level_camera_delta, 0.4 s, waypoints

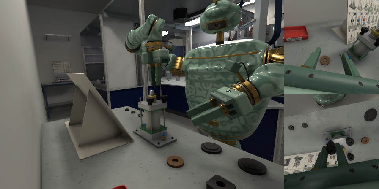R 51 62 607, 0 100 -1, 60 -1 -80, 22. L 135 139 393, -89 44 10, 12 0 99, 57. Base. Camera 1125, -1 18 98, 100 5 0

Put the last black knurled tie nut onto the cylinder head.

R437499462500485501478 L500500501 B500500500
